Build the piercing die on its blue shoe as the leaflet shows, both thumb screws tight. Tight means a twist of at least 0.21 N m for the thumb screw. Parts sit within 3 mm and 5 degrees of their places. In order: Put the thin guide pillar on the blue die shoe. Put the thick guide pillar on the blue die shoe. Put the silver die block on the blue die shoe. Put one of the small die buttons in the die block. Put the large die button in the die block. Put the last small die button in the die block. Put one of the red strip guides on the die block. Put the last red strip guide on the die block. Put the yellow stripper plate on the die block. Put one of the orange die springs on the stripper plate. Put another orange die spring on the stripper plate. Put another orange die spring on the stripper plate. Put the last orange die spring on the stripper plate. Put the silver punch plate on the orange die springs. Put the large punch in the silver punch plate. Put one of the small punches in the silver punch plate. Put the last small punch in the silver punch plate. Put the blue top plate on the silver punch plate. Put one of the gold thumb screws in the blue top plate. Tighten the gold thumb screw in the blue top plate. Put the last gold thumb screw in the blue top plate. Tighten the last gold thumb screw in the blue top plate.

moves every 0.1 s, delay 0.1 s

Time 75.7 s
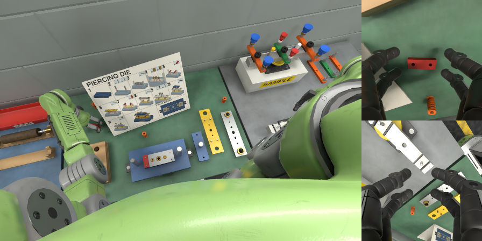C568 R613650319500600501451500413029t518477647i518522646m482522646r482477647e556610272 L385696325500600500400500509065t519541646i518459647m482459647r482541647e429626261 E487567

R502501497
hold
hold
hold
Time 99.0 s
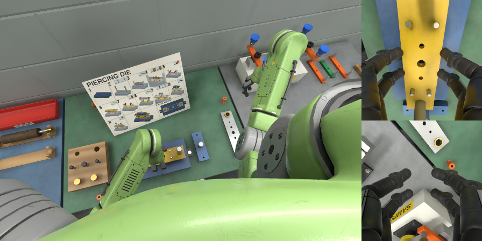C568 R571658352501600500411501545029t518477647i518522646m482522646r482477647e548616281 L471689287500600500475500597054t519534646i518464646m482464646r482534646e436627218 E487567

R476542524 Lt500502500i500499500m500499500r500502500
R479543525501499501500 Lt500502500i500499500m500499500r500502500
R481542526 Lt500506500i500495500m500495500r500506500
R484538526 Li500494500m500494500
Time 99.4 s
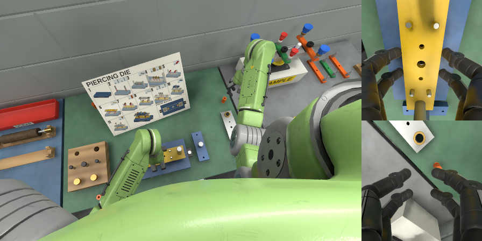C568 R561677362500600499410500544029t518477647i518522646m482522646r482477647e547624288 L471689286500600500475500597060t519538646i518462646m482462646r482538646e436627218 E487567

R488533524502499500500 L500499499t499504500i500496500m500496500
R492524518 L500490500
R495516511 L500482502t499497500i500503500m500503500r500497500
R498508505 L500481510t500491500i500509500m500509500r500491500
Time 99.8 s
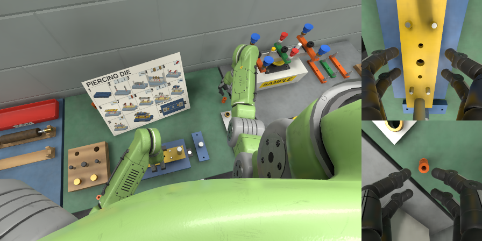C568 R557688370500600499410500544029t518477647i518522646m482522646r482477647e546626294 L471685287500600500475500597067t518541646i518458646m482458646r482541646e437626218 E487567

Re500500500 L498487520500499500500t500488500i500512500m500512500r500488500e512505517
L493491533500497500500t500488500i500512500m500512500r500488500
L488492542500497500500t500489500i500512500m500512500r500489500
L478492543500497500500t500497500i500505499m500505499r500495499
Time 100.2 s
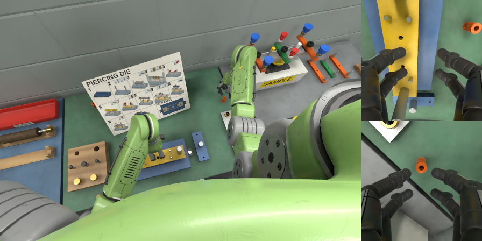C568 R557689371500600500410500544029t518477647i518522646m482522646r482477647e546626295 L468680301501600500472501596038t518526646i518472646m482472647r482527646e443627229 E487567

R500499500 L467491538500496500500t500490498i500516496m500516496r500484496
L457491528501495501500t500498500i500503500m500503500r500497500
L451491517501495501500t500494498i500508498m500509498r500492498
L447491508501496501500t500502501i500496502m500496502r500505502
